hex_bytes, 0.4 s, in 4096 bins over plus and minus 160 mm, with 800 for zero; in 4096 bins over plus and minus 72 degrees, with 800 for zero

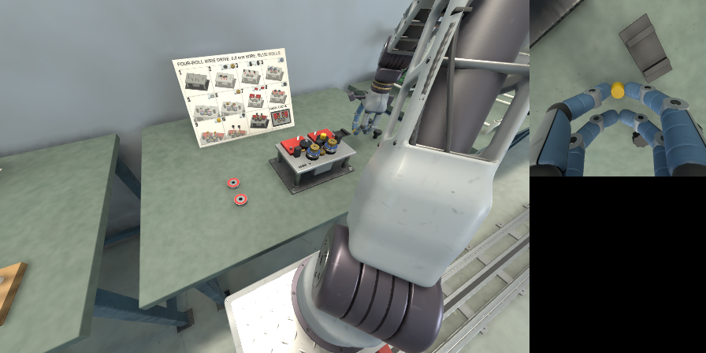R 371 385 591, 0 100 1, 13 -1 99, 13, tips 18 -14 147, 18 15 147, -18 9 144, -18 -7 144. Base. Head -24 48. Camera 443, 0 74 67, 100 0 0

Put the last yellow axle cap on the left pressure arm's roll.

BFB5B053980B7F9387FF280181C7F58007D47EE8007D77F580082F7F1800800800800800
